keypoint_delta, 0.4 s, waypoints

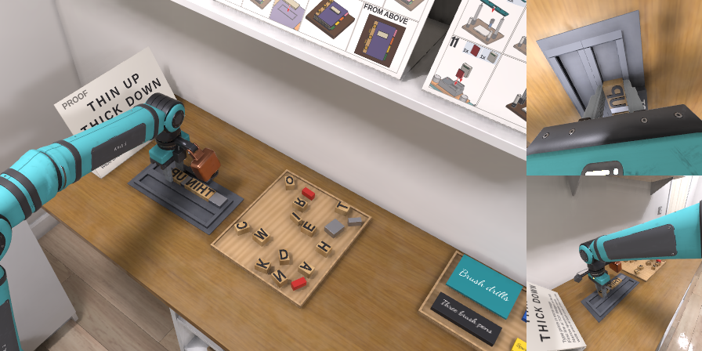R -244 1108 998, 0 100 0, 59 0 81, 33. Base. Camera 1137, 0 75 67, 100 -1 0

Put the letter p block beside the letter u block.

R500500500491500488508500510
